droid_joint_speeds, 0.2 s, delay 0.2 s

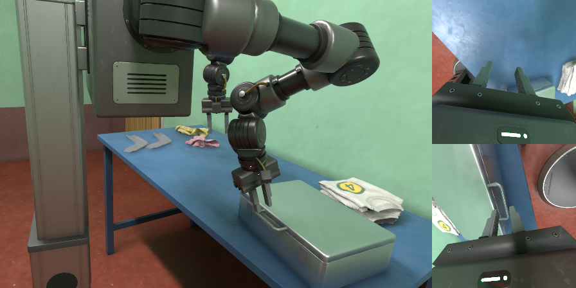R joints 86 -1 -132 129 -71 -45 128, 364 -114 152, 34 2 -94, -94 -6 -34, 25. L joints 95 51 -115 127 -71 -18 45, 424 332 233, 14 3 -99, 87 -48 11, 50. Torso joints 880. Base. Camera -77 -765 541, 39 87 -29, 92 -39 8

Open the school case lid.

[-0.06, 0.02, -0.01, -0.08, 0.04, -0.03, -0.10, 0.78, 0.00, 0.00, 0.00, 0.00, 0.00, 0.00, 0.00, 0.55, 0.000, 0.000, 0.000, 0.00]
